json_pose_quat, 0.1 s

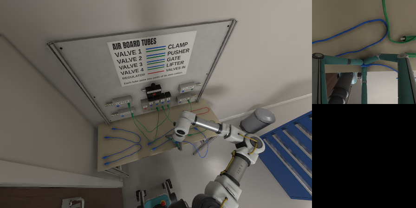R 439 -250 -17, 0 0 -100, -53 -85 0, 9, tips 0 -10 166, 8 1 165, -12 8 168. Base. Head -16 53. Camera 214 -30 868, 57 -17 -80, -28 -96 0
{"arm": {"position": [0.439, -0.250, -0.017], "rotation": [0.000, -0.961, 0.278, 0.001], "gripper": 0.009, "thumb": [0.000, -0.010, 0.166], "index": [0.008, 0.001, 0.165], "middle": [-0.012, 0.008, 0.168]}, "base": [0.000, 0.000, 0.000], "head": [-0.287, 0.930]}

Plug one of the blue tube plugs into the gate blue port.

{"arm": {"position": [0.442, -0.249, -0.018], "rotation": [0.000, -0.961, 0.278, 0.000], "gripper": 0.000, "thumb": [0.000, -0.007, 0.164], "index": [0.003, 0.003, 0.163], "middle": [-0.003, 0.000, 0.162]}, "head": [-0.288, 0.931]}
